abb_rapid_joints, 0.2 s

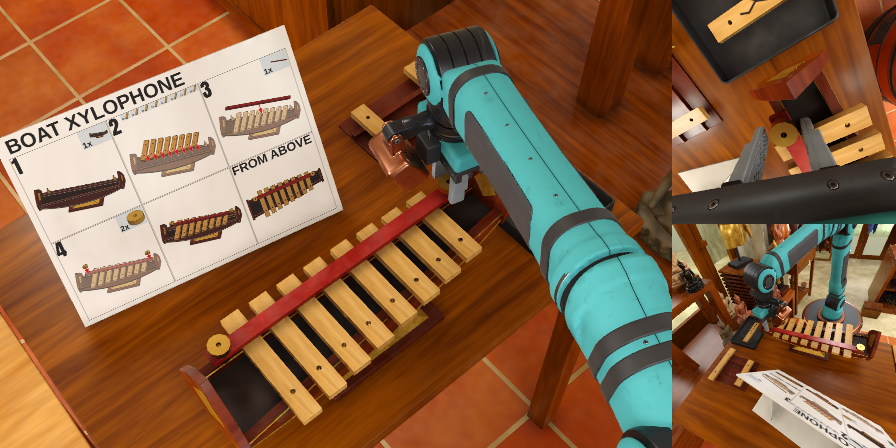R joints 13 13 89 0 79 -98, 768 -162 140, 0 0 -100, -100 9 0, 38. Camera 160 292 1140, 52 -24 -82, -49 -87 -5
MoveAbsJ [12.9,12.7,88.5,0.2,78.5,-97.7], vmax, fine, tool0;
g_MoveTo 38.3;

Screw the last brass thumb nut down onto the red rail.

MoveAbsJ [12.8,12.8,88.4,0.0,78.7,-129.0], vmax, fine, tool0;
